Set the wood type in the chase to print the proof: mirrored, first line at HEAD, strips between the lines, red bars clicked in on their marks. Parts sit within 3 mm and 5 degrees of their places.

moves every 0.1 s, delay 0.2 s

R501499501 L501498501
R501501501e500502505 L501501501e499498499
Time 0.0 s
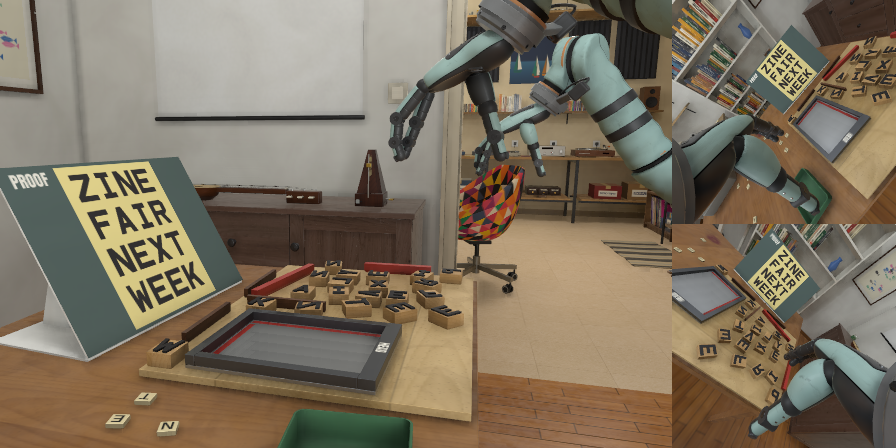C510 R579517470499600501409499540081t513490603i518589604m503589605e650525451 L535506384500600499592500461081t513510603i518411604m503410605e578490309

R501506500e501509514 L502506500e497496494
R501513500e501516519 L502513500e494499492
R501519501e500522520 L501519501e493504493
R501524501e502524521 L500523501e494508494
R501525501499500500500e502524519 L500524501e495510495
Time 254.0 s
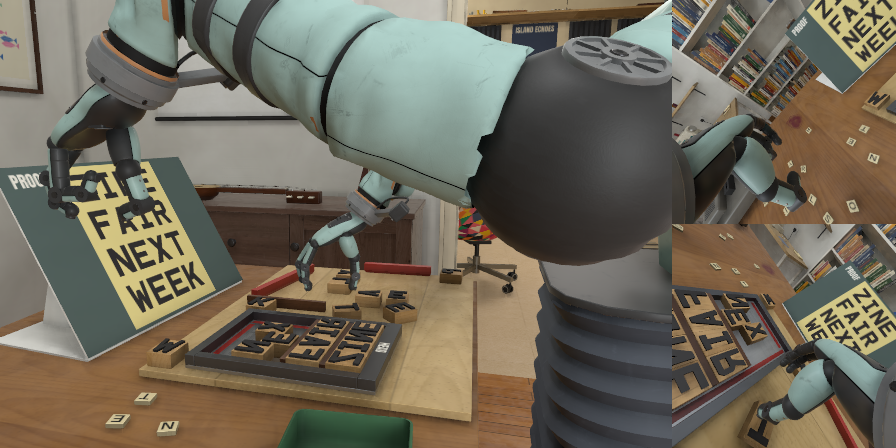C510 R504559446498600500400498497056t513505605i518574605m504574605e562497513 L456520357500600499596500472027t513488590i513433592m505463562e531503306

R506511507
R503510503
R501507500
R501503500
hold
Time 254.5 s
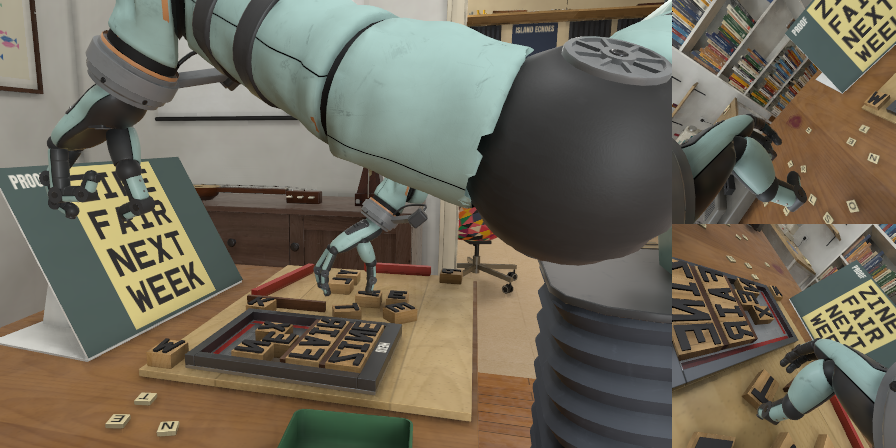C510 R510564452499600500400499491056t513505605i518574605m504574605e568499519 L456520357500600499596500472027t513488590i513433592m505463562e531503306

R501499501
hold
hold
hold
R501504500
R501509500
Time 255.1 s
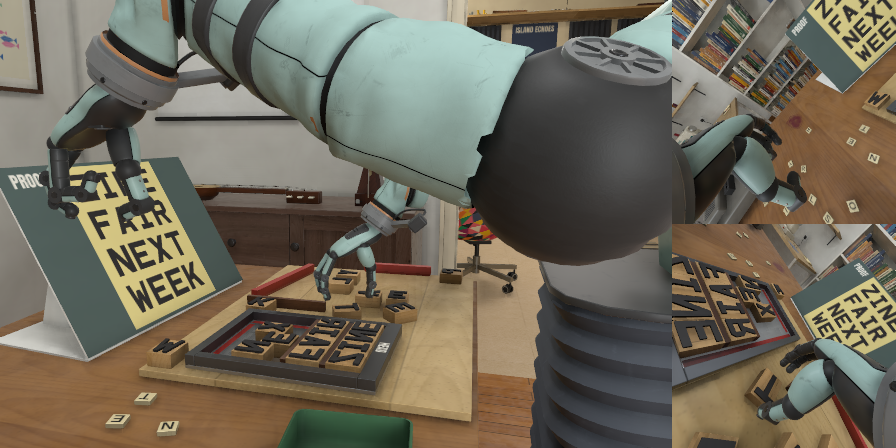C510 R510565452499600500400499491056t513505605i518574605m504574605e568499518 L456520357500600499596500472027t513488590i513433592m505463562e531503306

R501511501
R501510501e500505498
R501508501
R501505501
R501502500
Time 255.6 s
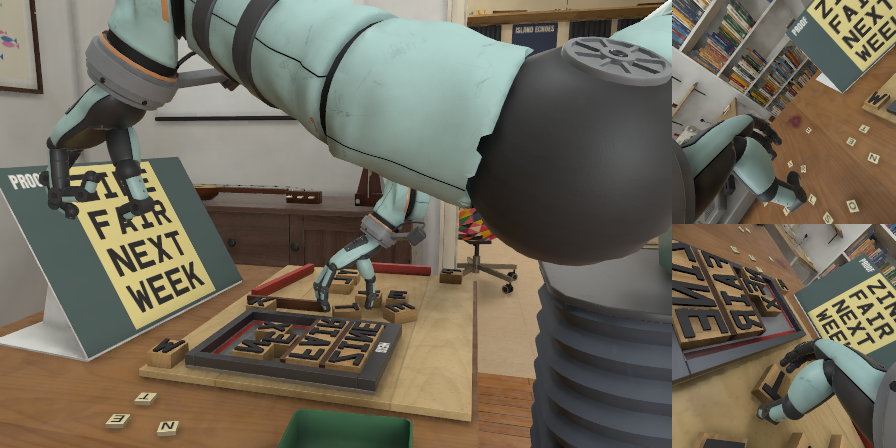C510 R510570452499600500400499491056t513505605i518574605m504574605e569502518 L456520357500600499596500472027t513488590i513433592m505463562e531503306

hold
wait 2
Rt500505500i500494500m500494500
Rm500490500
Ri500494500m500495500
Rt500504500i500495500m500495500
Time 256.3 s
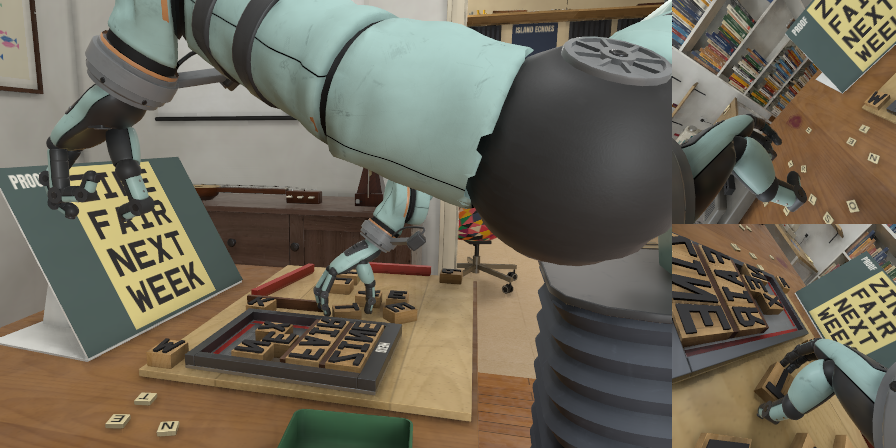C510 R510572452499600500400499491052t513507605i518571605m504571605e569503517 L456520357500600499596500472027t513488590i513433592m505463562e531503306

Rt500504500i500495500
Rt500504500
Rt500501500i500499500m500499500
Rt500507500i500497500m500498500
Rt501512498i500494499m500497499
Rt501514498i500492499m500496499
Rt501514498i499490499m500494499
Rm500493499
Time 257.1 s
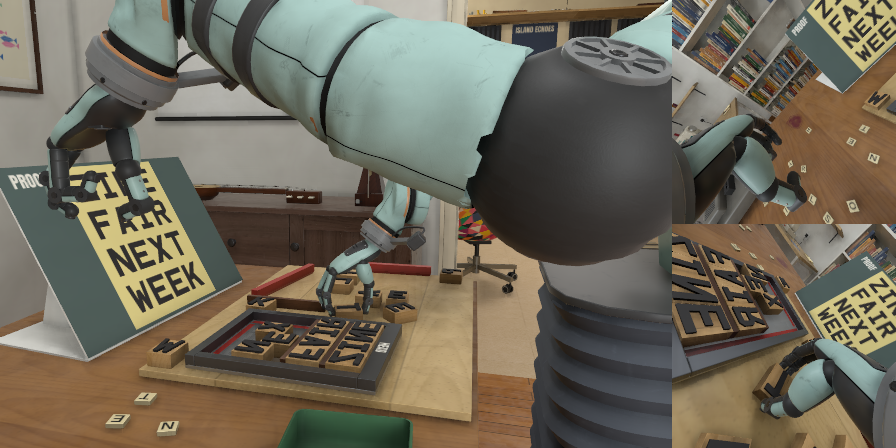C510 R510572452499600500400499491040t513512605i518565605m504565605e569503517 L456520357500600499596500472027t513488590i513433592m505463562e531503306

hold
Rm500494499
R501499501
R501494501t500513498i500492499m500495499
R501486500t500512498
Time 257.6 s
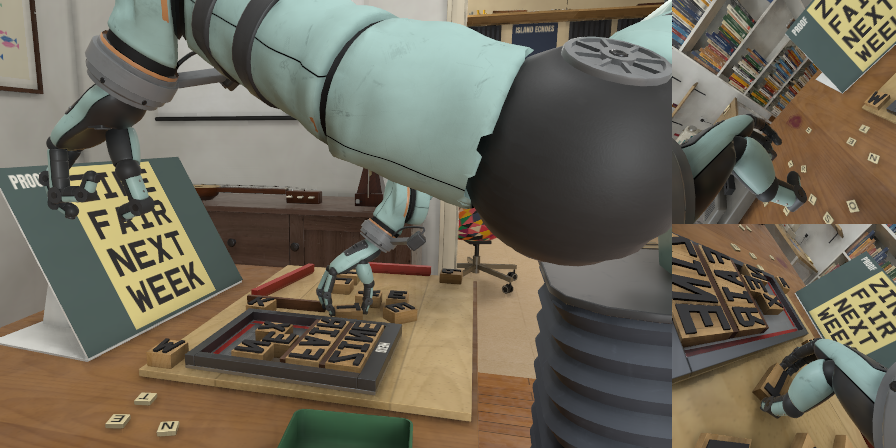C510 R510572452499600500400499491039t513512605i517564605m503564605e569503517 L456520357500600499596500472027t513488590i513433592m505463562e531503306

R500478499500501500500i500493499m500496499
R499472499500505500500t500511499
R491474494499509500500e487487492
R479484485500511500500
R470492479500512500500
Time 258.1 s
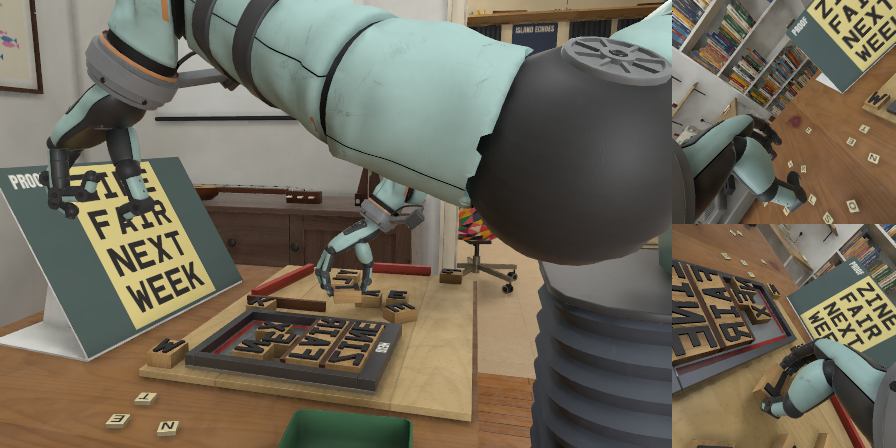C510 R509562452498600500400498496040t513512605i517564606m503564605e568499518 L456520357499600499596500472027t513488590i513433592m505463562e531503306

R466495477500512500500
R468497478500512501500
R473500480500511501500
R479505485500509501500i500494499
R485513490500508501500t500510499
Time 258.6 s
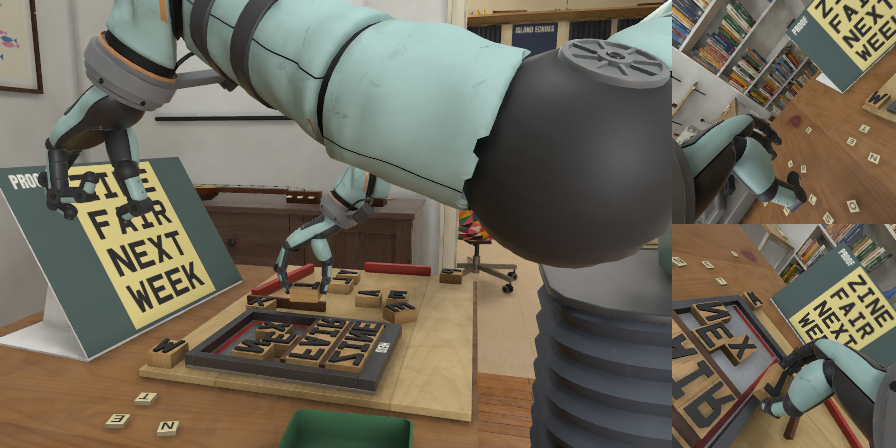C510 R492559440499600500402499519040t513512605i517564605m503564605e555499502 L456520357500600499596500472027t513488590i513433592m505463562e531503306

R492517494500506501500
R497517498t500511498
R500514500
R502510500t501512498i500493499e500504495
R502506500m500495499
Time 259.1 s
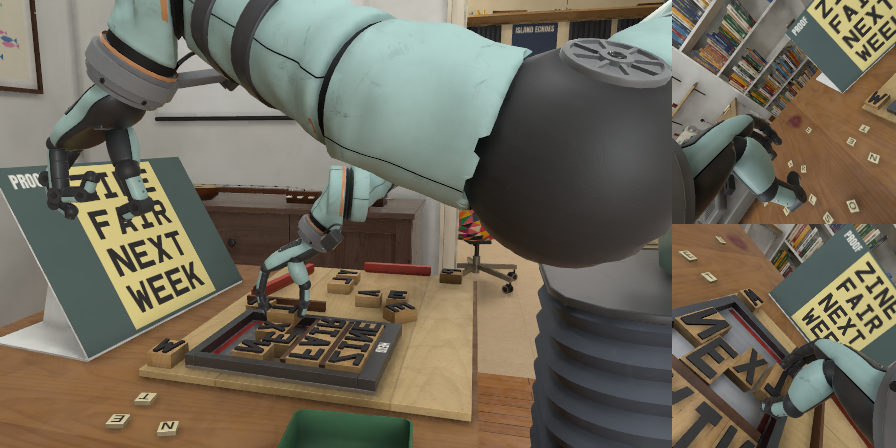C510 R485567436499600500404499529040t512512605i518564605m503564605e552504489 L456520357500600499596500472027t513488590i513433592m505463562e531503306

R501501499t501514498i500492499
R501500499
R501499499
R501499499
hold
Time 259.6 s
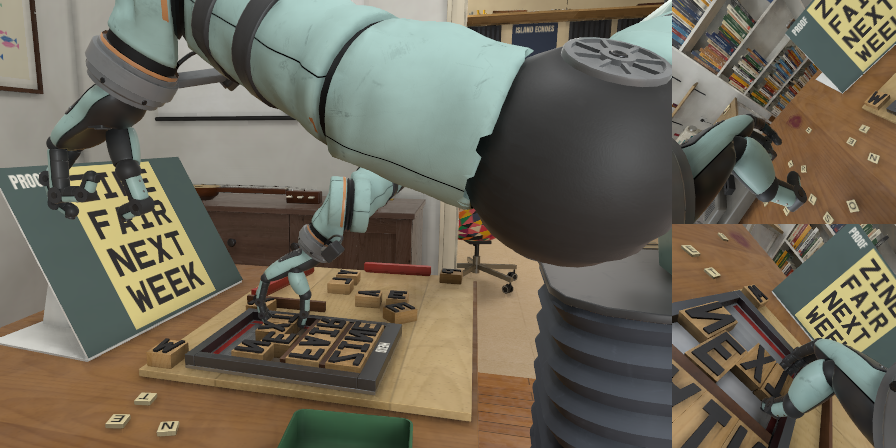C510 R485570435499600500404499529039t512512604i518564605m503564605e552505488 L456520357500600499596500472027t513488590i513433592m505463562e531503306

R501499500
hold
Rt501513499
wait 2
Rt500506499i500496499m500498499
Rt500500499i500500501m500500501
Rt500499500i500501500m500501500
Rt500499500i500502500m500502500
Rt500498500i500502499m500502499
Rt500498500i500503500m500503500
Rt500496500i500505500m500505500
Rt500498500
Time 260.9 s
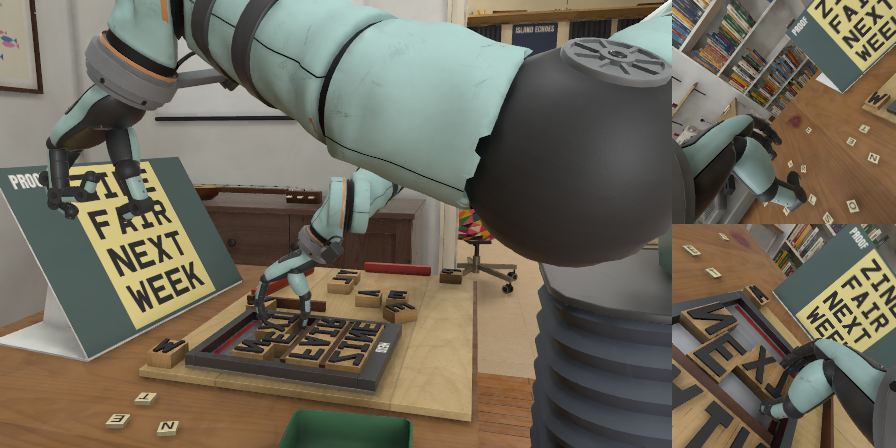C510 R485570435499600500404499529044t512510604i518566605m503566605e552505487 L456520357500600499596500472027t513488590i513433592m505463562e531503306

hold
hold
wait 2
R501490501
R501482501500499500500
R501481501500493500500
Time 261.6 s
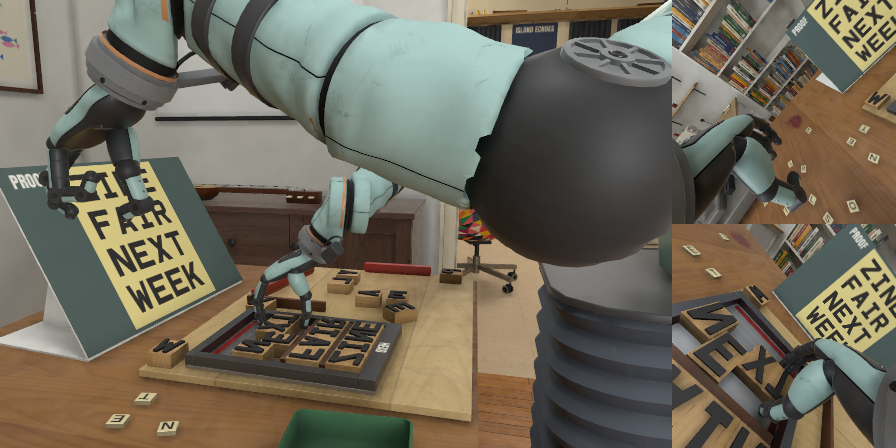C510 R485570435499600500404499529051t512507604i518571605m503571605e552505487 L456520357500600499596500472027t513488590i513433592m505463562e531503306

R501484502500486500500
R502486504500483500500
R502488507500483500500
R502491509500483500500
R502493511500482500500e506491518
